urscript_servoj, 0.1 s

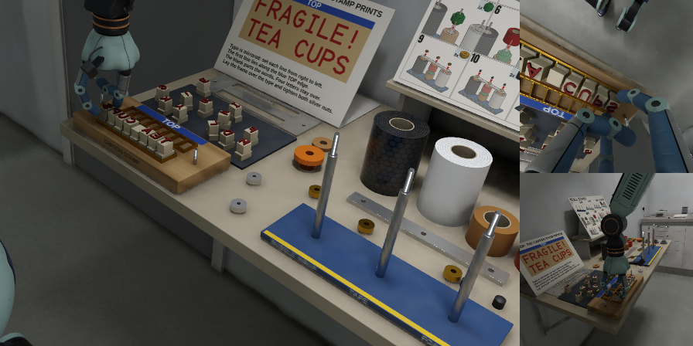R joints -13 11 128 0 31 -79, 335 94 65, 0 4 -100, -3 100 4, 39, tips 0 28 102, 23 14 147, -23 13 147. Torso joints 230. Base. Camera -232 -695 589, 66 50 -56, 66 -74 11
servoj([-0.2305, 0.1905, 2.2368, 0.0054, 0.5395, -1.3765])
rq_move(186)
set_thumb([0.000, 0.028, 0.102])
set_index([0.023, 0.014, 0.147])
set_middle([-0.023, 0.013, 0.147])
set_torso([0.230])
set_base([0.000, 0.000, 0.0000])

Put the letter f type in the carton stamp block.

servoj([-0.2314, 0.1633, 2.2292, 0.0058, 0.5746, -1.3759])
set_middle([-0.023, 0.014, 0.147])
